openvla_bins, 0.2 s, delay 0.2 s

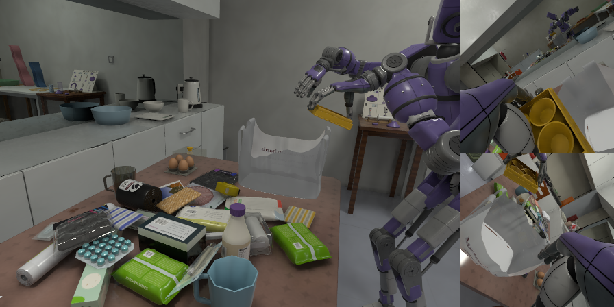R 332 -259 1252, -43 81 41, -51 16 -84, 96, tips 15 -12 123, 21 106 124, 4 106 125, -13 107 122. L 319 -129 915, -37 87 32, 92 38 3, 96, tips 15 21 119, 21 -112 121, 4 -110 124, -12 -109 121. Base. Camera 465, 4 -95 -31

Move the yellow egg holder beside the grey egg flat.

128 128 128 128 128 128 255 128 128 128 128 128 128 128 128 128 128 128 128 128 128 128 128 128 128 255 128 128 128 128 128 128 128 128 128 128 128 128 127 100 135
